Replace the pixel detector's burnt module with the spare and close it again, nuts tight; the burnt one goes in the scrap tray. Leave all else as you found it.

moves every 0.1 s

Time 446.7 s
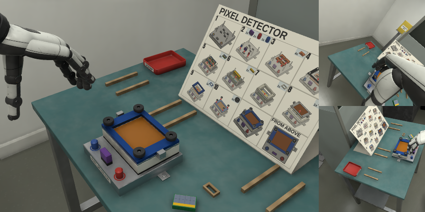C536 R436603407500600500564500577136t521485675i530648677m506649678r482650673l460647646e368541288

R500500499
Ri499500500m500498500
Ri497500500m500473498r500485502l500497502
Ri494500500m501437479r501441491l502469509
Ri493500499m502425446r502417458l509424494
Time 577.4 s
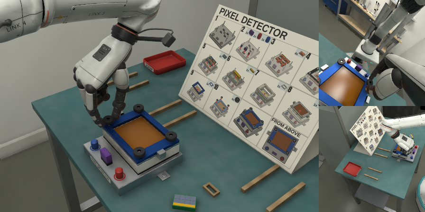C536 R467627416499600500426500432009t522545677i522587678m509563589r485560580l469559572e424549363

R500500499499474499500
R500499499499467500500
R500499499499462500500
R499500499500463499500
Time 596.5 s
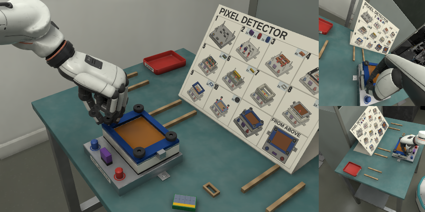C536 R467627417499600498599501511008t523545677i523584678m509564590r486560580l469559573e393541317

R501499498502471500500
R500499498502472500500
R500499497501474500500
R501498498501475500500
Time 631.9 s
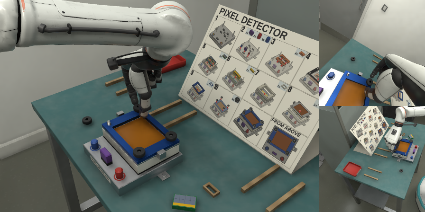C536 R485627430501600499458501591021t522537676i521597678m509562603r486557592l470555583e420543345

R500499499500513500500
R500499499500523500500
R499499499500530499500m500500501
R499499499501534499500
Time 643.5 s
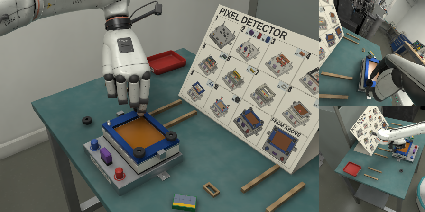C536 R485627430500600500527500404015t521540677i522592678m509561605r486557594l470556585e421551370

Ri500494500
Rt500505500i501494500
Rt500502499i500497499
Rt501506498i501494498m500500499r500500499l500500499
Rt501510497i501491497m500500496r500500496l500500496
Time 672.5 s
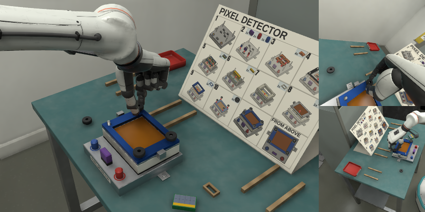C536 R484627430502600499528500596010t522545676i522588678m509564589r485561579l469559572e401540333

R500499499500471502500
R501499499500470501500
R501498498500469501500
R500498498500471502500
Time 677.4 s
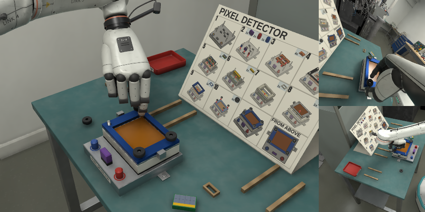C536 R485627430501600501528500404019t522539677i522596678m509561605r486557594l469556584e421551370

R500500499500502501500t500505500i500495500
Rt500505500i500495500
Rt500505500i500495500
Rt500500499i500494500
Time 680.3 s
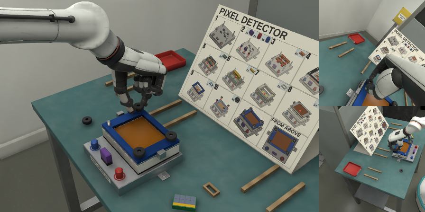C536 R484627430500600498569501572009t523546677i522588678m509564589r486561580l469560573e397540329

R502499498501478500500
R502498498501478500500
R502498498501477501500
R502498498501476501500
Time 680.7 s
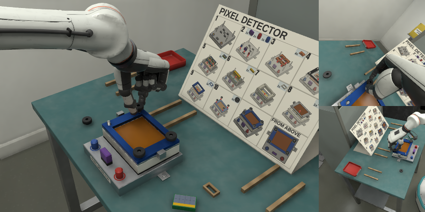C536 R484627430501600499545501589009t523546677i522588678m509564589r486561580l469560572e399540331

R502498499501474501500
R502498499501473501500
R502498499500472501500
R501498499500470501500
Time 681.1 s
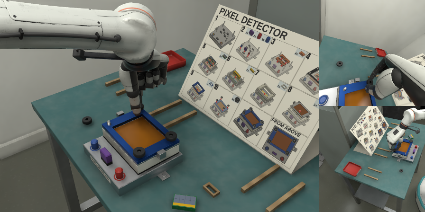C536 R484626430501600499499501600009t523546677i522589678m509564589r486561580l469560572e406540337

R501499499500469501500
R501498500500471501500
R501498500500477501500
R501499500500484502500
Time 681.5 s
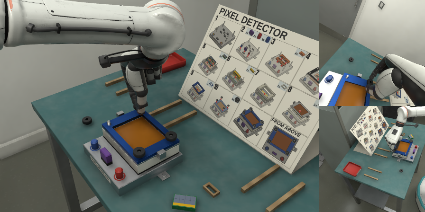C536 R484626430502600500461501592009t521546677i522588678m509564589r486561580l469560572e417542343

R501499500500492502500
hold
hold
hold
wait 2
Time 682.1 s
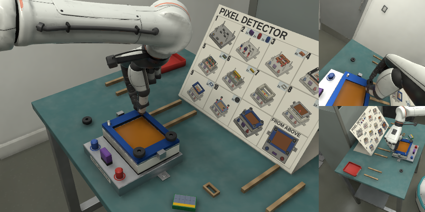C536 R484626430501600500457500590009t521546677i522588678m509564589r486561580l469560572e420543345

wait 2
R500498500
R500497499
hold
R499497499
R499496499
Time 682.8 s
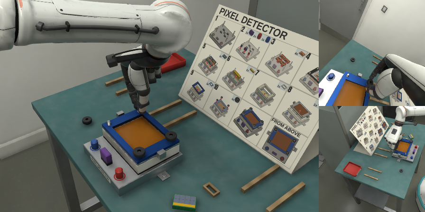C536 R484625430500600500457500590009t520546677i522589678m509564589r486561580l469560572e419543345

R500496499
hold
R500498499
R500497500
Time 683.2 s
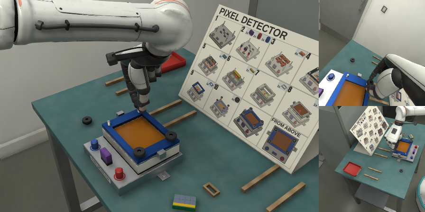C536 R484625430500600500457500590009t520546677i522589678m509564589r486561580l469560572e419543345

R500496500
R500495500t501509497
R500495499
R499495499
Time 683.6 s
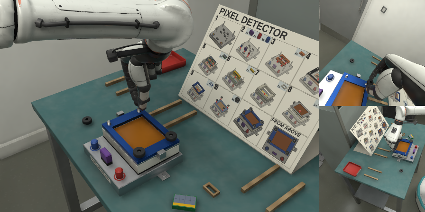C536 R485623430500600500457500590009t520546676i522589678m509564589r486561580l469560572e419543345

R499495499
hold
hold
hold
hold
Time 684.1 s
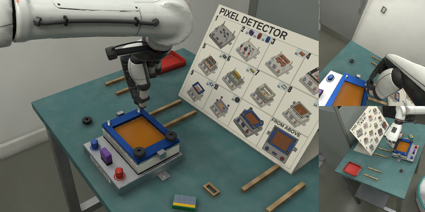C536 R484622430500600500457500590009t520546676i522589678m509564589r486561580l469560572e419543345

R500496499
R500493499
R500491499500501500500t502509498
R499490500500502500500
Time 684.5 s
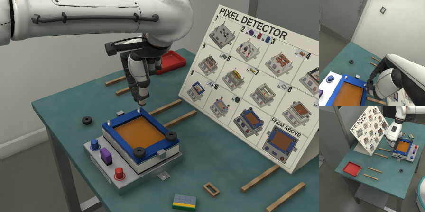C536 R485619430500600500458500591009t521546676i522588678m509564589r486561580l469560572e419543344

R496492503500505500500
R493494505500509500500
R490496506500511500500
R489496507500513499500
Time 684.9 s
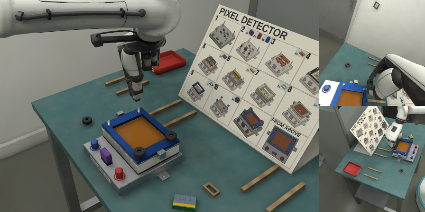C536 R481617432500600499472501596009t521546676i522588678m509564589r486561580l469560572e415541342

R489498508500513499500
R488499509501514499500
R488500509501515499500
R487499509501515500500
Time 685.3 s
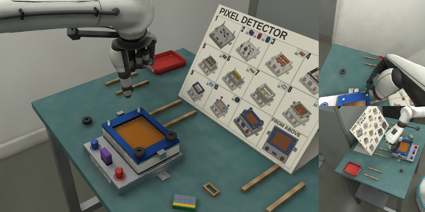C536 R477617436500600499491501600009t521546676i522588678m509564589r486561580l469560572e407540338

R486499510501516500500
R486499510500516499500
R486499510500517499500
R487499510501517499500
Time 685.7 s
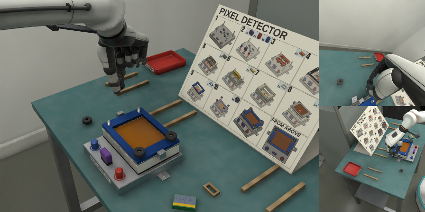C536 R471617441499600498516502599009t521546676i522588678m509564589r486561580l469560572e401540333

R487499510501517499500
R486499510501517499500
R486500510500517499500
R486501510500518499500
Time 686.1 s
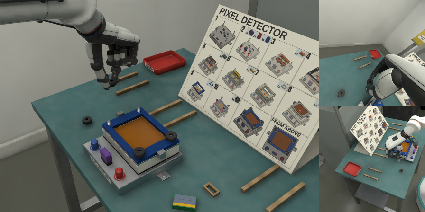C536 R465617446500600499545501589009t521546676i522588678m509564589r486561580l469560572e398540329

R488505511500518500500
R489509510501517500500
R492513506500517500500
R494515502500517499500
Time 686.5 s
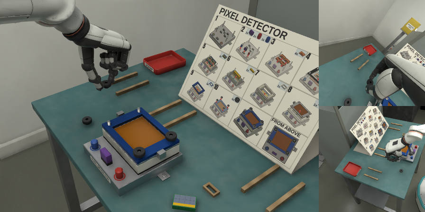C536 R461622450500600499567501574009t521546676i522588678m509564589r486561580l469560572e399540329

R497517501500517499500
R499517500500517500500
R500516500500517500500
R500514500500515500500
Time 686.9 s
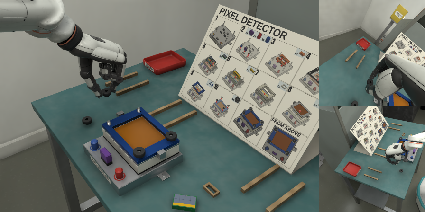C536 R460629451500600500584500555009t521546676i522588678m509564589r486561580l469560572e400540333

R500515500500509500500
R501514499
R501514499
R500513499
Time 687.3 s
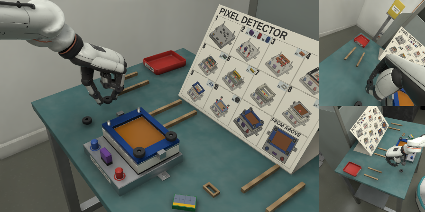C536 R460636451499600500586501551009t521546676i522588678m509564589r486561580l469560572e402540336

R500511499500500499500
R500510499
R500510499
R500509499
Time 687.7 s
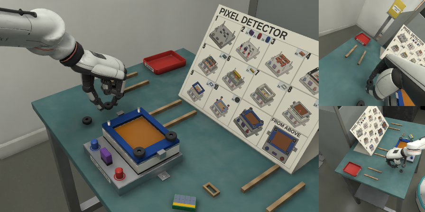C536 R460640451500600500586500551009t521546676i522588678m509564589r486561580l469560572e402540338

R500507499
R500506499
R500503499
hold
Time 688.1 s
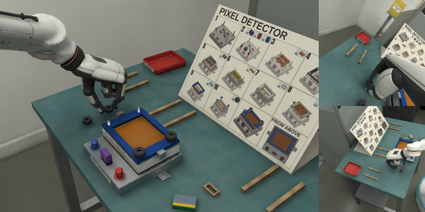C536 R460643451500600500586500551009t521546676i522588678m509564589r486561580l469560572e402540339

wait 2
R501500499
R501501499
R500502499
R500501499
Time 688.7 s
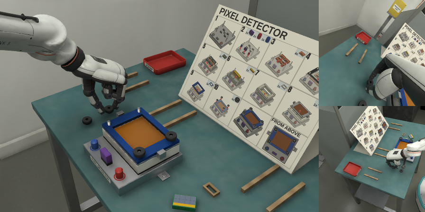C536 R460643451500600500586500551009t521546676i522588678m509564589r486561580l469560572e403540339

R500501499
hold
hold
R500500499
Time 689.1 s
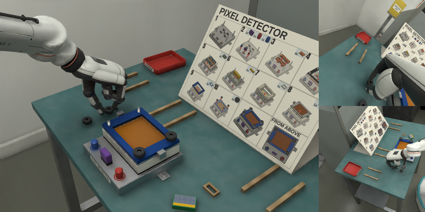C536 R460644451500600500586500551009t521546676i522588678m509564589r486561580l469560572e403540339

hold
hold
R501500500
R501501500
hold
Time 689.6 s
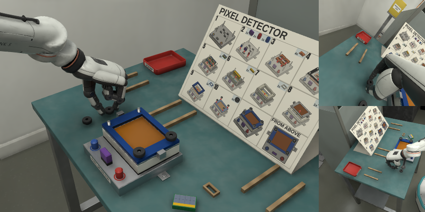C536 R461644451500600500586500551009t521546676i522588678m509564589r486561580l469560572e403540339

R500501498
hold
R500500499
R500500499
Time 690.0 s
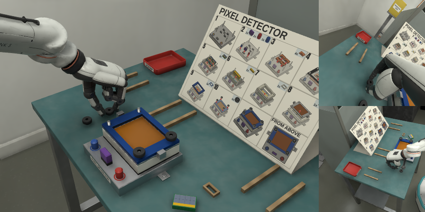C536 R461645450500600500586500551009t521546676i522588678m509564589r486561580l469560572e403540339

R500501499
hold
R500500499
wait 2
Rt501506499i501493498
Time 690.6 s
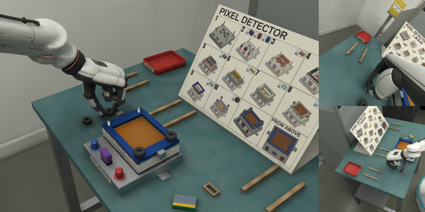C536 R461645450500600500586500551009t521546676i522588678m509564589r486561580l469560572e403540339

Rt500502499i500498499
Rt500499500i500501500
Ri500501500
Rt500498500i500502500
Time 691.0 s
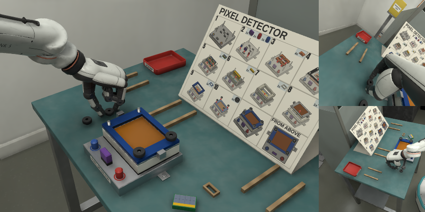C536 R460645450500600500586500551011t521544677i522590678m509564589r486561580l469560572e403540339

Rt500498500i500502500
Rt500494500i500505500m500499502r500499502l500499502
Rt500493500i500506500m500500503r500496504l500500504
Rt500494500m500498510r500498508l501497507
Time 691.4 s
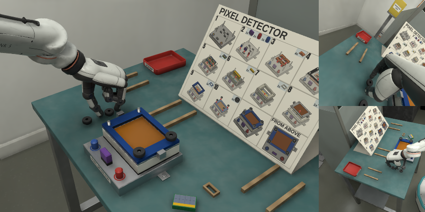C536 R460645450500600500586500551019t521539677i522595678m509564590r486559582l469559575e403540339

Rm499499508r500499506l502496506
Rm499501507r500500504l501498506
Rm500502505r500500503l501499504
Rm500500503r500500503l500500503
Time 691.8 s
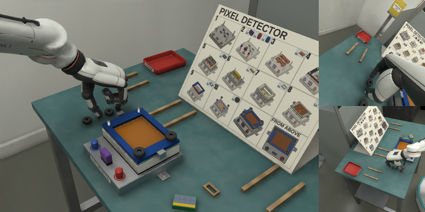C536 R460645450500600500586500551023t521536677i522598678m509563599r486557589l470556582e403540339

Rm500500503r500500503l500500502
Rr500500503
Rm500500502
R500497500m500499502
R500493500r500500501
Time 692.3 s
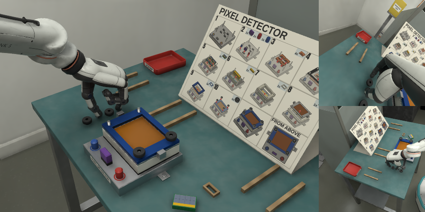C536 R460645450500600500586500551023t521536677i522598678m509563604r486557593l470556584e403540339

R500490499m500499502
R500489499
R501488499
R501487498
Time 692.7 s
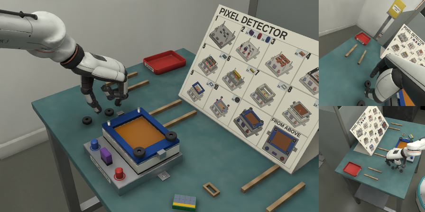C536 R461641451500600500586500551022t521536677i522598678m509561606r486557594l470556584e402540338

R500486498
R500484499
R500483500
R500482500
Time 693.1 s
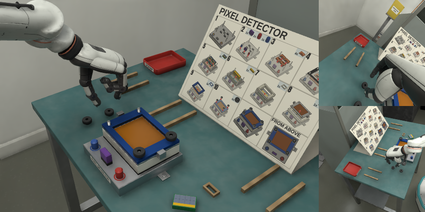C536 R461634450500600500586500551022t521536677i522598678m509561606r486557594l470556584e401540335

R500482499
R501480499500501501500
R501480498500506501500
R502480498500510500500
